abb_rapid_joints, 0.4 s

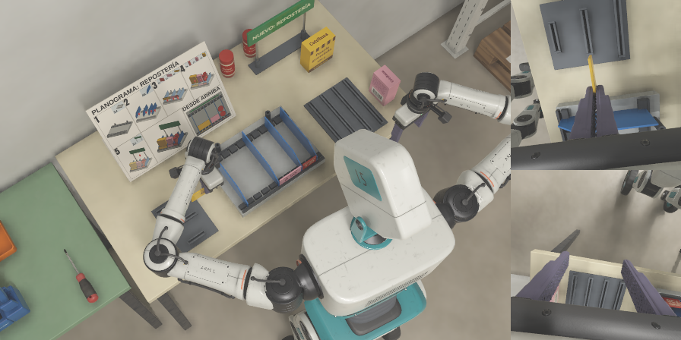R joints 105 77 -95 125 -82 96 37, 350 -330 191, 0 0 -100, -19 98 0, 85. L joints 82 51 -81 98 -96 96 -34, 479 277 125, -1 5 -100, 99 16 0, 3. Torso joints 409. Base. Camera -216 402 1852, 36 -15 -92, -44 -90 -3
T_ROB_R: MoveAbsJ [105.4,76.9,-95.2,125.0,-81.5,96.2,37.1], vmax, fine, tool0;
T_ROB_R: g_MoveTo 84.9;
T_ROB_L: MoveAbsJ [82.0,50.7,-80.9,97.8,-96.2,95.7,-34.1], vmax, fine, tool0;
T_ROB_L: g_MoveTo 3.0;
Set_torso [408.5];
Set_base [0.0,0.0,0.0];

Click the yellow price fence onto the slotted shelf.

T_ROB_R: MoveAbsJ [106.0,76.8,-94.8,124.8,-80.9,96.9,37.1], vmax, fine, tool0;
T_ROB_L: MoveAbsJ [87.9,41.3,-82.2,105.5,-91.0,100.6,-16.6], vmax, fine, tool0;
T_ROB_L: g_MoveTo 0.0;
Set_torso [403.6];
